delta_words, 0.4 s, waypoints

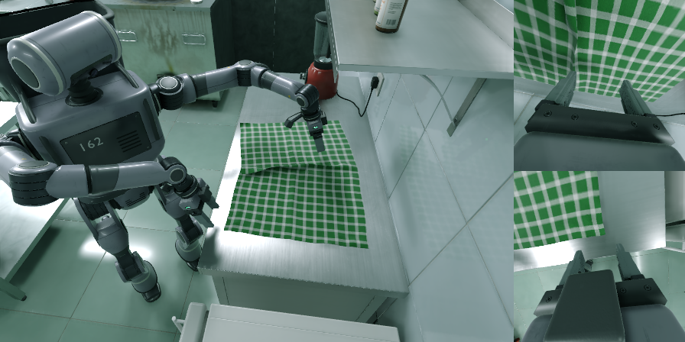R -148 741 520, 38 92 -3, -14 2 -99, 60. L 228 716 840, 32 95 2, -5 0 100, 80. Camera 1704, -1 72 69, 100 1 0

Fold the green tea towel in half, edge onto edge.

R right 32 near 4 tipnear 1 ccw 1 tipright 6 close 13 L left 132 up 11 away 101 tipnear 1 ccw 1 tipleft 19 close 34
